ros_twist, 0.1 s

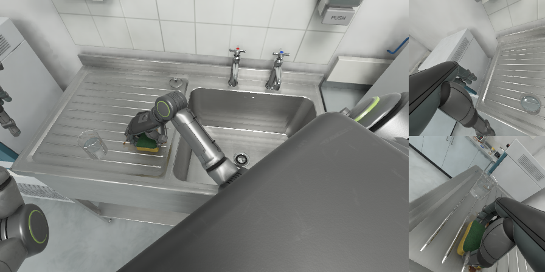R 602 -143 307, 6 1 -100, 68 73 4, 70, tips 19 9 148, 25 97 149, 4 97 149, -15 92 145, -33 92 130. L 705 131 580, 0 0 -100, -100 0 0, 114, tips 18 13 147, 25 -124 148, 5 -124 149, -15 -125 145, -33 -123 122. Camera 114 -44 1001, 45 -35 -82, -61 -79 0

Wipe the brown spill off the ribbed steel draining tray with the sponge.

right_twist: {linear: {x: 0.020, y: 0.014, z: 0.008}, angular: {x: 0.00, y: -0.06, z: -0.02}}
right_gripper: {position: 0.055}
right_thumb: {thumb_x: 0.000, thumb_y: 0.000, thumb_z: 0.000}
right_index: {index_x: 0.000, index_y: 0.000, index_z: 0.000}
right_middle: {middle_x: 0.000, middle_y: 0.000, middle_z: 0.000}
right_ring: {ring_x: 0.000, ring_y: 0.000, ring_z: 0.000}
right_little: {little_x: 0.000, little_y: 0.000, little_z: 0.000}
left_twist: {linear: {x: 0.000, y: 0.000, z: 0.000}, angular: {x: 0.00, y: 0.00, z: 0.00}}
left_gripper: {position: 0.114}
left_thumb: {thumb_x: 0.000, thumb_y: 0.000, thumb_z: 0.000}
left_index: {index_x: 0.000, index_y: 0.000, index_z: 0.000}
left_middle: {middle_x: 0.000, middle_y: 0.000, middle_z: 0.000}
left_ring: {ring_x: 0.000, ring_y: 0.000, ring_z: 0.000}
left_little: {little_x: 0.000, little_y: 0.000, little_z: 0.000}
